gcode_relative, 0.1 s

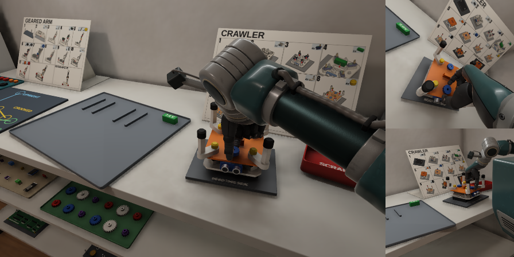R 517 -22 83, -1 1 -100, 96 28 -1, 18, tips 16 24 124, 15 69 126, 6 44 65, -10 42 57, -22 41 52. Camera 171 -230 377, 62 59 -53, 68 -73 -1

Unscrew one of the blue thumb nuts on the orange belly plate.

G91 G1 X-0.1 Y-0.5 Z-1.1 A0.1 B-0.1 C-12.6 S17.5
M100 (index) -0.1 1.2 0.0
M100 (ring) 0.1 0.1 1.5
M100 (little) 0.4 -0.7 1.1
